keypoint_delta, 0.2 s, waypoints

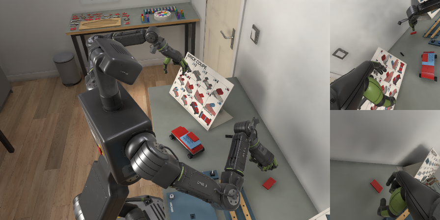R 383 963 654, 2 100 -1, 81 -2 -58, 23, tips 16 21 107, 16 74 108, 6 43 75, -10 40 66, -21 39 59. L 13 734 1091, 0 100 0, -99 0 15, 75, tips 15 -2 124, 24 -92 125, 6 -92 125, -10 -40 66, -21 -40 59. Base. Camera 1061, -3 68 74, 100 5 0

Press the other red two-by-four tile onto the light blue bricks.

R532519475501500507499500491t500500500i500500500m500500500r500500500l500500500 L500500500504500499495500500t500500500m500500500l500500500 B500500500
